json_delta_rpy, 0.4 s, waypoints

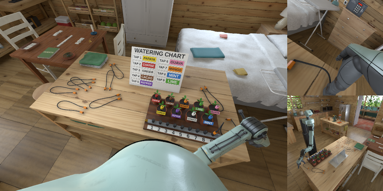R 459 -511 846, 11 1 -99, 7 -100 0, 71, tips 20 -6 149, 20 116 151, 8 53 89, -13 48 80. Base. Camera 102 18 1548, 59 15 -79, 25 -97 0

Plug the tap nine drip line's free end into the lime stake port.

{"arm": {"position": {"x": 9.0, "y": 0.0, "z": 17.4}, "rotation": {"roll": -0.3, "pitch": -1.0, "yaw": 7.6}, "grip": 0.44, "thumb": {"thumb_x": -0.1, "thumb_y": 17.2, "thumb_z": -1.3}, "index": {"index_x": 0.0, "index_y": -10.3, "index_z": -1.2}, "middle": {"middle_x": 0.0, "middle_y": 0.1, "middle_z": 0.0}, "ring": {"ring_x": 0.0, "ring_y": 0.0, "ring_z": 0.3}}}
